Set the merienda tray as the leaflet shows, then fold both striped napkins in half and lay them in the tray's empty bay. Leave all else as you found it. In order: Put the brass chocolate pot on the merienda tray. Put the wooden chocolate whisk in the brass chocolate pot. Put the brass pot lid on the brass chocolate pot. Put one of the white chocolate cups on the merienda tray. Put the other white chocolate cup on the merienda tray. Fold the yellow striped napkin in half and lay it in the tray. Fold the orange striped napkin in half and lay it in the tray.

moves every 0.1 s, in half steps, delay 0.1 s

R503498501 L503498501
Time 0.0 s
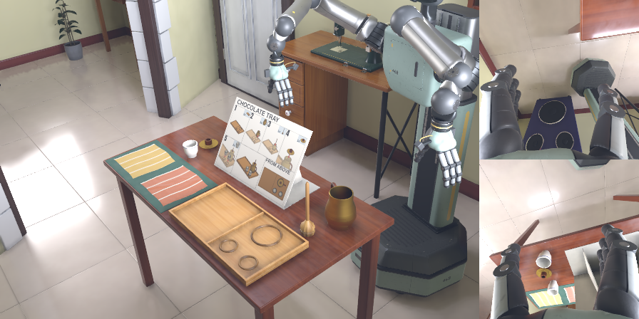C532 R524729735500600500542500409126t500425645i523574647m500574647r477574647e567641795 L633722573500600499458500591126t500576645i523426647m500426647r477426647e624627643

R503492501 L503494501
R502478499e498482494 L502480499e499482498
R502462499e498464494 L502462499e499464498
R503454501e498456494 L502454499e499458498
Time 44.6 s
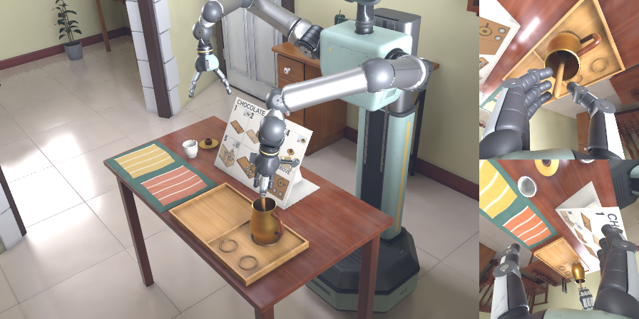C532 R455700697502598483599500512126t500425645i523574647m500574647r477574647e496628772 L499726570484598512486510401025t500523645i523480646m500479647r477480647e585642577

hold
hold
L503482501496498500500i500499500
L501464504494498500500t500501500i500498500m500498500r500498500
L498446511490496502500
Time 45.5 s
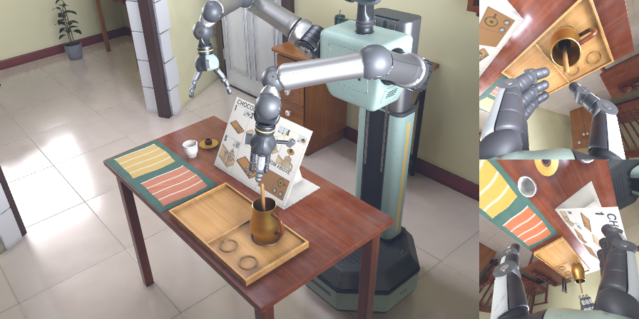C532 R455700697502598483599500512126t500425645i523574647m500574647r477574647e496628772 L497713575484599501492500400033t500526645i523475647m500475647r477475647e584634582

L470516561499490498500t500502500i500499500m500499500r500499500
L483532562501490497500t500504500i500496500m500496500r500496500
L500540556501490497500t500501500i500499500m500499500r500499500
L517544545500492496500t500504500i500496500m500496500r500496500
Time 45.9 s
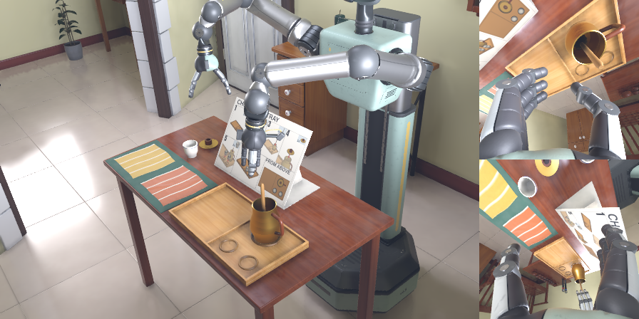C532 R455700697502598483599500512126t500425645i523574647m500574647r477574647e496628772 L491717588486599500499500400039t500529645i523473647m500473647r477473647e577636588

L528544534501492497500t500501500i500499500m500499500r500499500e504514488
L539548528501490497500t500504500i500496500m500496500r500496500
L545548521501490497500t500501500i500499500m500499500r500499500
L538538515501494497500t500504500i500496500m500496500r500496500
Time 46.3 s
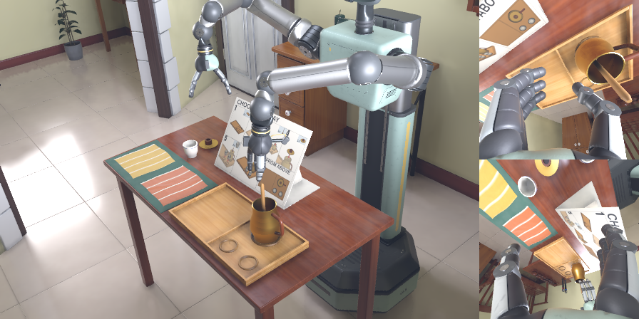C532 R455700697502598482599500512126t500425645i523574647m500574647r477574647e496628772 L498728596489599499506500400044t500531645i523470647m500470647r477470647e578639585

L530524510499496498500t500507500i500494500m500494500r500494500
L517512504i500494500
hold
hold
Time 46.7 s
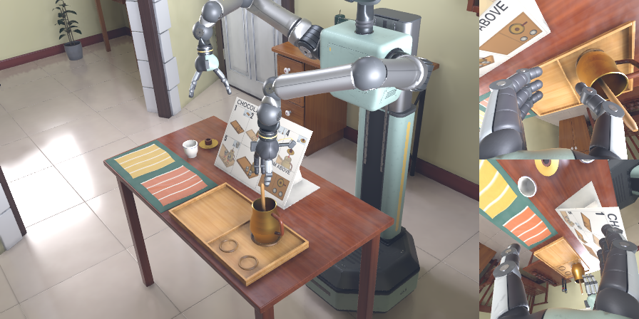C532 R455700697502598483599500512126t500425645i523574647m500574647r477574647e496628772 L502733597490599498509499400053t500536645i523465647m500465647r477465647e581642581

hold
B500499499
B504495492
B510486479
B517476465
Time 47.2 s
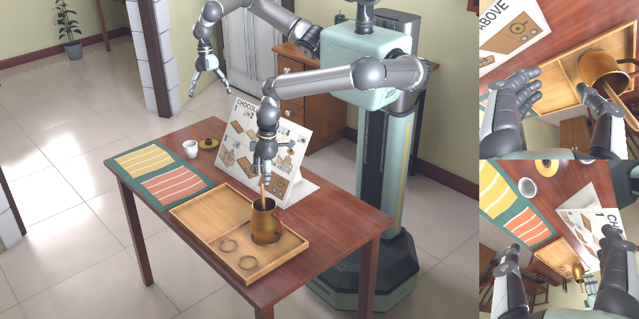C532 R455700698502598483599500511126t500425645i523574647m500574647r477574647e496628774 L501733598490599499508500400057t500538645i523464647m500464647r477464647e579642582

B523467452
B527459441
L498498507 B530454434
B531452431
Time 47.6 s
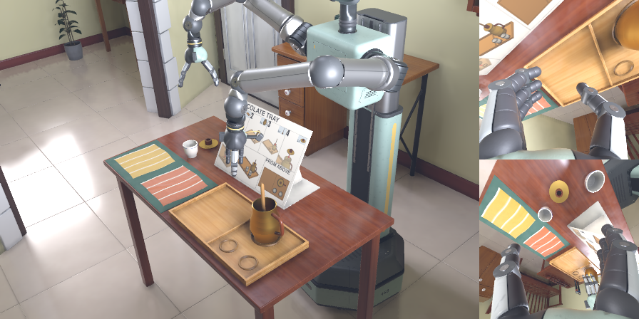C532 R440700726499599483600500497126t500425645i523574647m500574647r477574647e491628795 L471733621490599500494500400057t500538645i523464647m500464647r477464647e546642594

B531451429
B529455433
B527458438
B524464448
